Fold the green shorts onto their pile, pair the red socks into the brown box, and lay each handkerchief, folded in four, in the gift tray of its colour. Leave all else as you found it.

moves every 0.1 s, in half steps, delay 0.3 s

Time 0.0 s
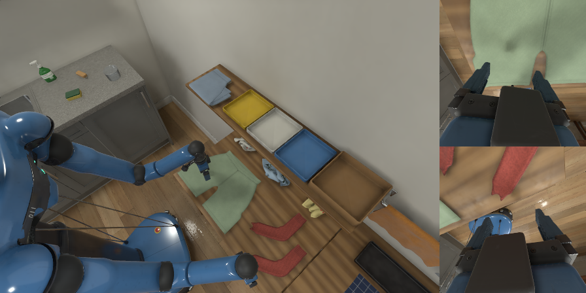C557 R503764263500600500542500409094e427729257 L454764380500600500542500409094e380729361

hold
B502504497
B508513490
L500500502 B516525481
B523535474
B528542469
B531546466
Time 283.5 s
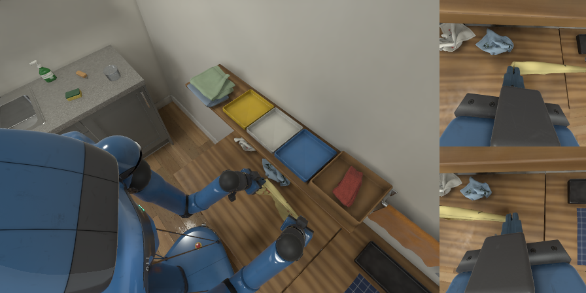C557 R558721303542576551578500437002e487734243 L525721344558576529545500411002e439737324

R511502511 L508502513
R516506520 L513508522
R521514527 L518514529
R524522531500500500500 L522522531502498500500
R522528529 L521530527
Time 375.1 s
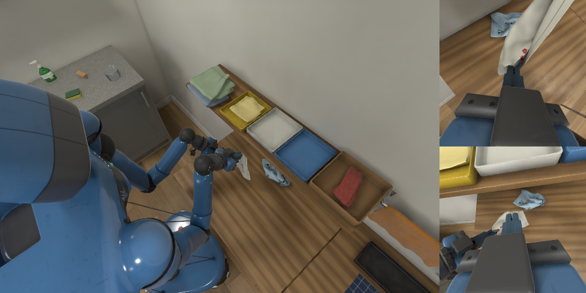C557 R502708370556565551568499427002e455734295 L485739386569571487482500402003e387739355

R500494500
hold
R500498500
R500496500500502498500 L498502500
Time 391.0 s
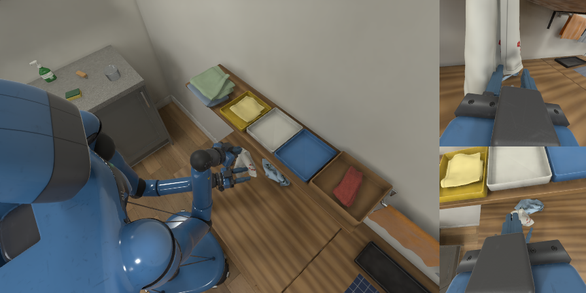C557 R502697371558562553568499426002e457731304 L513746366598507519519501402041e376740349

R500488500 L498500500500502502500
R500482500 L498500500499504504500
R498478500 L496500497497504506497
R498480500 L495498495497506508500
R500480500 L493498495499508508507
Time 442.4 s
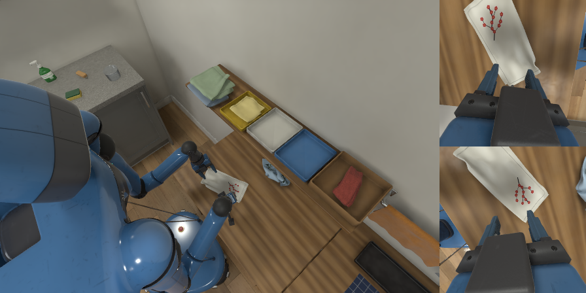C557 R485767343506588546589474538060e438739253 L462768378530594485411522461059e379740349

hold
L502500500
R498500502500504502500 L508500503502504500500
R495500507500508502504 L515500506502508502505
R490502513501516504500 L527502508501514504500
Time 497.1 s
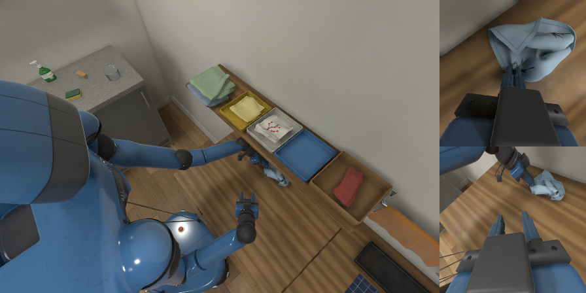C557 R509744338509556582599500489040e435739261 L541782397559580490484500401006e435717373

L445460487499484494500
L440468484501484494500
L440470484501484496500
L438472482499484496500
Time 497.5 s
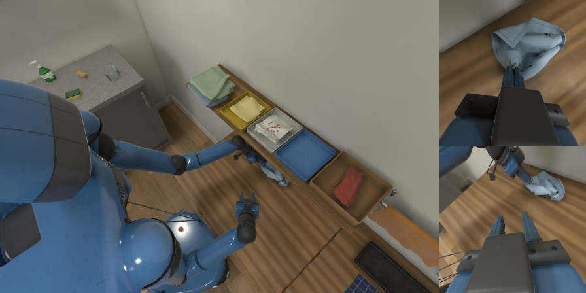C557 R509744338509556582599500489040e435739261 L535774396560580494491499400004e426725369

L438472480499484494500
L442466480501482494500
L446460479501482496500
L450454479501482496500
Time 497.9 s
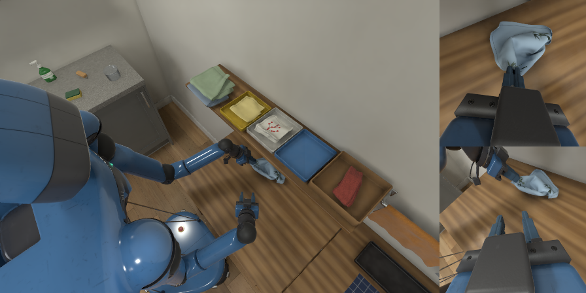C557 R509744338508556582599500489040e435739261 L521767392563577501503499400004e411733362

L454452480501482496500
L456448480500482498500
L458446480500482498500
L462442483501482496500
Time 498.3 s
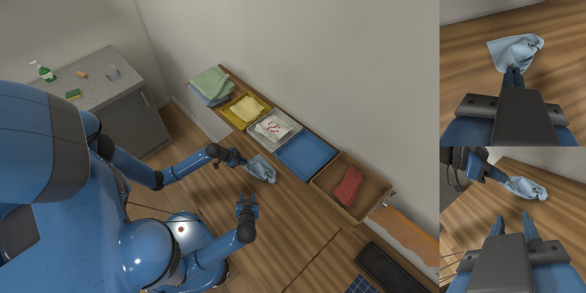C557 R509744338509556582599500489040e435739261 L509758388566575510516499401004e398738356

L467438488501482496500
L473432490501482496500
L479430493503484496500
L485430494503486496500
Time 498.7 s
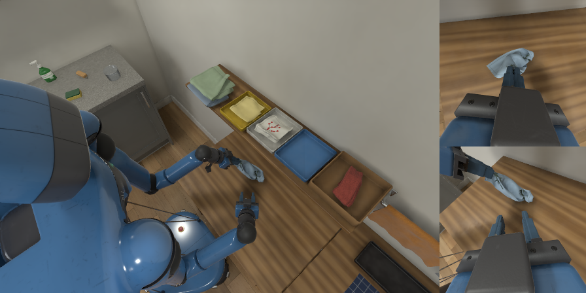C557 R509744338509556582599500489040e435739261 L500746384566573520529499404004e392739353

L487430494503486496500
L488428496503486494500
L490428499503486494500
L494428499503488496500
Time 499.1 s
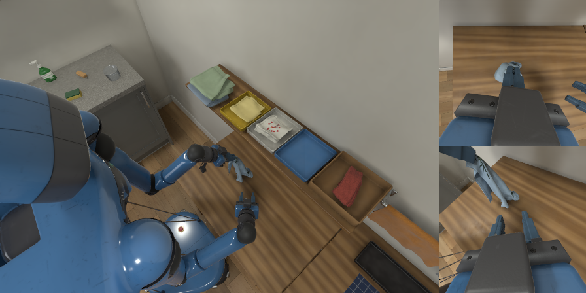C557 R509744338509556582599500489040e435739261 L494731382565571528541499409004e395739353

L498426500503490494500
L500426502505490495500
L501426504505492493500
L502430502505494493500
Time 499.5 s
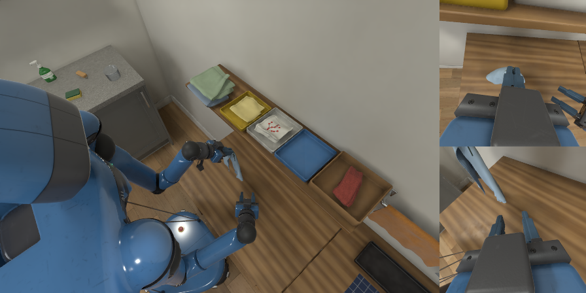C557 R509744338509556582599500489040e435739261 L492715381564567536550499413004e404736353

L500438502505494495500
L500454502503496496500
L500470500501496496500
L500486500
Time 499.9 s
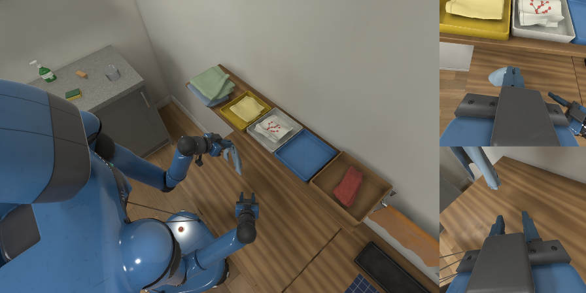C557 R509744338509556582599500489040e435739261 L492699382566563542555499416004e416732353

L500496500
hold
hold
hold
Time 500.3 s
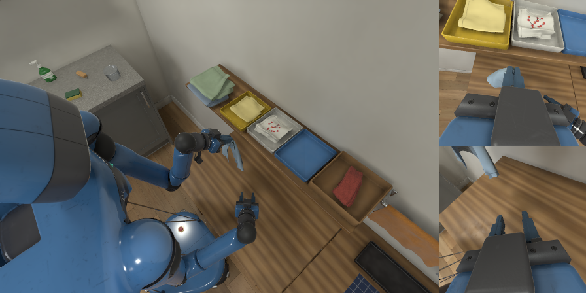C557 R509744338509556582599500489040e435739261 L492692382566561545557499418004e421729353

hold
hold
hold
hold
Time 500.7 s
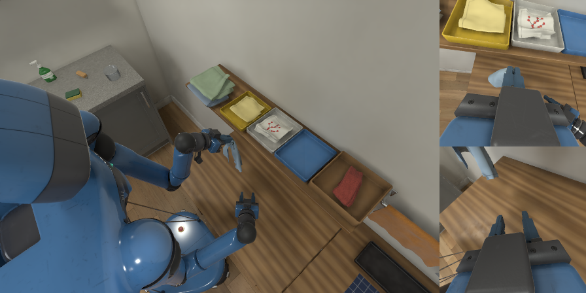C557 R509744338509556582599500489040e435739261 L492692382566561545557499418004e422729353

hold
hold
hold
hold
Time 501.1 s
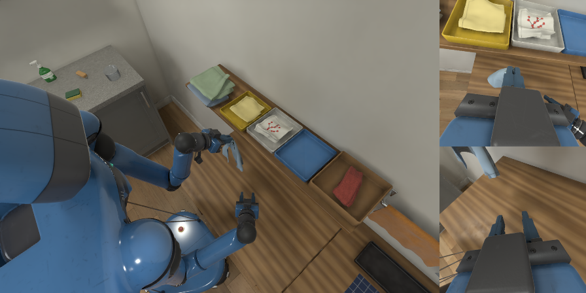C557 R509744338509556582599500489040e435739261 L492692382566561545557499418004e422729353

hold
hold
hold
hold
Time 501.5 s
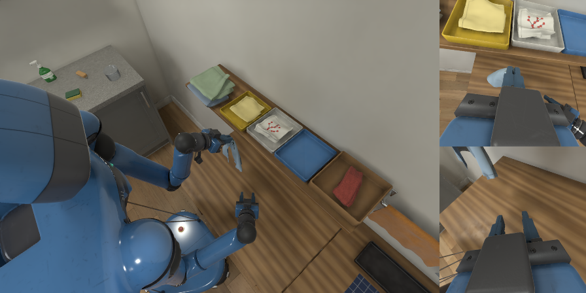C557 R509744338509556582599500489040e435739261 L492692382566561545557499418004e421729353

hold
hold
hold
hold
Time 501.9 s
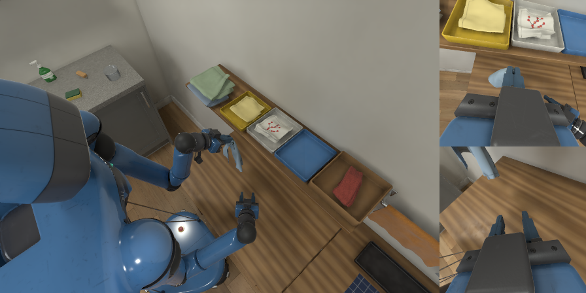C557 R509744338509556582599500489040e435739261 L492692382566561545557499418004e421729353

hold
hold
hold
hold
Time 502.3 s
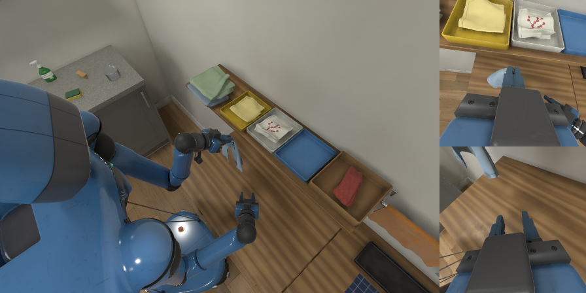C557 R509744338509556582599500489040e435739261 L492692382566561545557499418004e421729353

hold
hold
hold
hold
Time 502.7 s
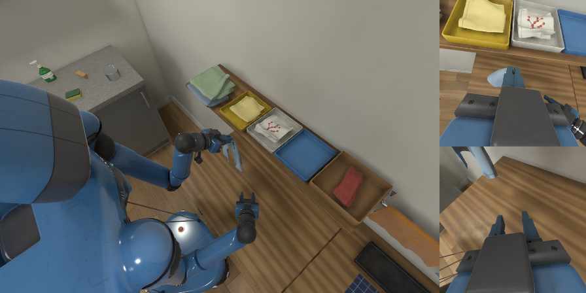C557 R509744338509556582599500489040e435739261 L492692382566561545557499418004e421729353

hold
hold
hold
hold
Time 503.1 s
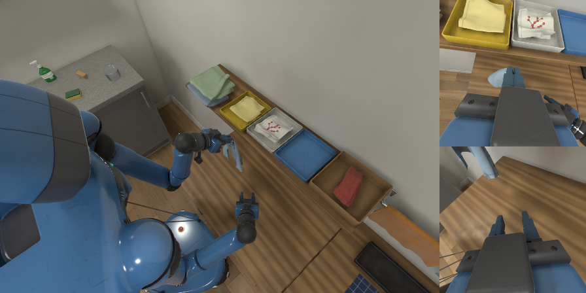C557 R509744338509556582599500489040e435739261 L492692382566561545557499418004e421729353

hold
R495496507504498499500
R488490515508496499500
R479484523514494500500
R472480533518492498500
R465478538520490499500
R462476541522490499492
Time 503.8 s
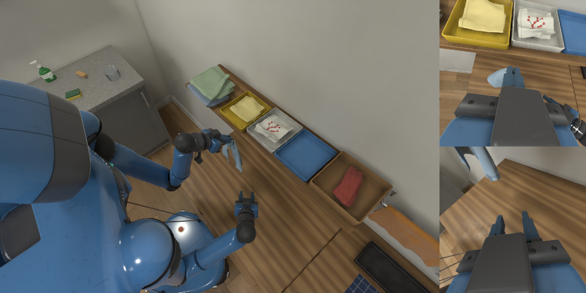C557 R508744340508554584600500491040e435739260 L492692382566561545557499418004e421729353

R464476544524490499500
R464478544524490499500
R466482546518492498500
R470484546512494500500
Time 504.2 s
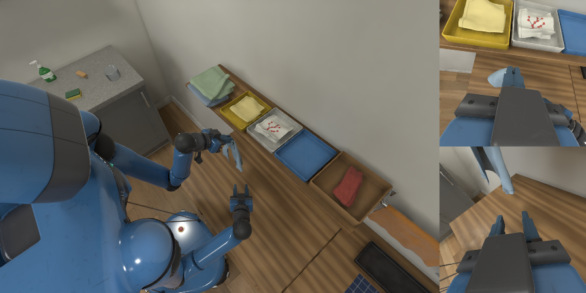C557 R501739348502541591600500498040e433739258 L492692382566561545557499418004e421729353

R473484549510496501500
R475486551510496501500
R482488548510496499500
R486490545508496499500
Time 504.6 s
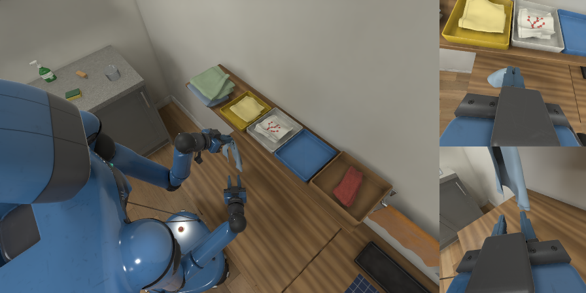C557 R493735358496528596600500504032e433739256 L492692382566561545557499418004e421729353

R490494533506498501500
R493496521504498501500
R497498510
L500498498
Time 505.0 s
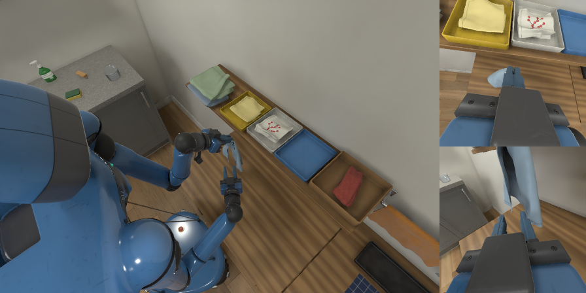C557 R489732369493521598600499507032e438739257 L492692382566561545557499418004e422729353

R500498500
L500500500
hold
hold
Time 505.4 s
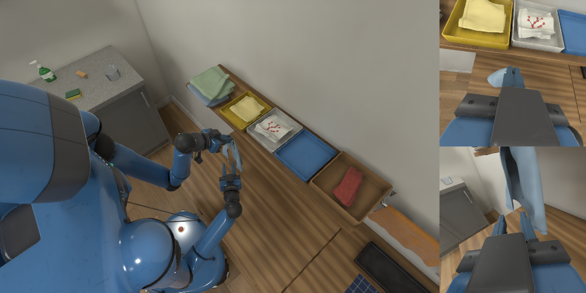C557 R488732372493519598600500508032e439739258 L492692382566561545557499418004e422729353

hold
hold
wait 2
R499502504
R501504510
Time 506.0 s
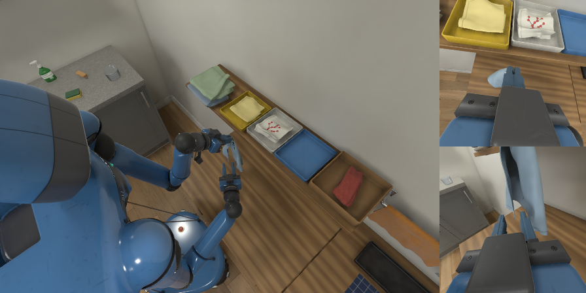C557 R488732372493519598600500508032e439739258 L492692382566561545557499418004e422729353

R502506514
R500506516500500500494
R500506518
R500506518
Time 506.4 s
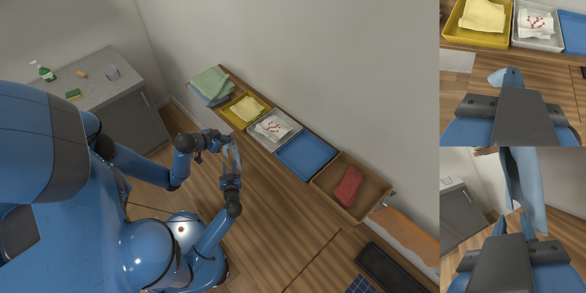C557 R488732374493519598600499508032e440740259 L492692382566561545557499418004e422729353

R498506518500500500504
R498506518
R500506518
R498506518
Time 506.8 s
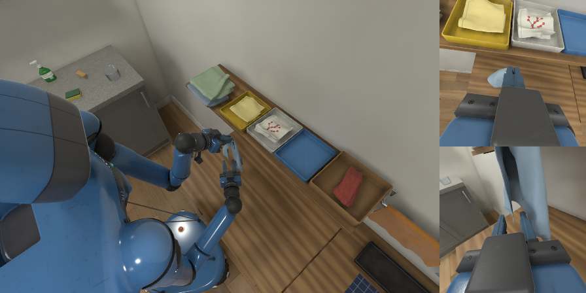C557 R488734378493519598600499508028e442740260 L492692382566561545557499418004e422729353

R498504514
R499502510
R499500506
hold
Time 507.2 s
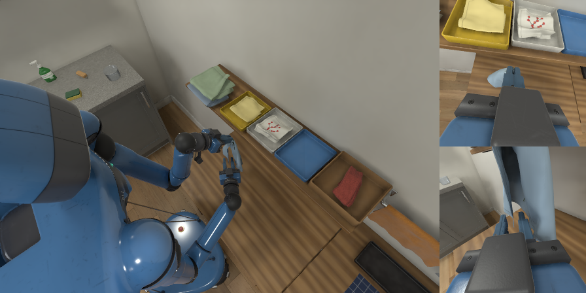C557 R488735382492519598600500508026e444740262 L492692382566561545557499418004e422729353

hold
R500500500500500500494
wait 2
R500498500500500500504
hold
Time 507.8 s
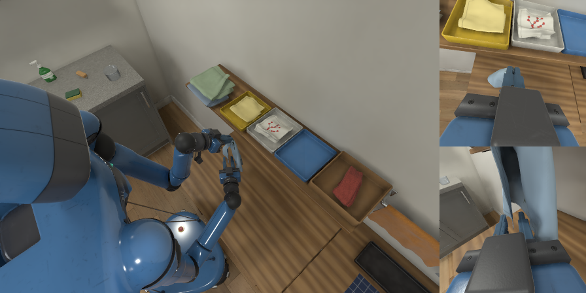C557 R488735383493519598600500508026e444740263 L492692382566561545557499418004e422729353

hold
R498500500500500500493
hold
R500500500
hold
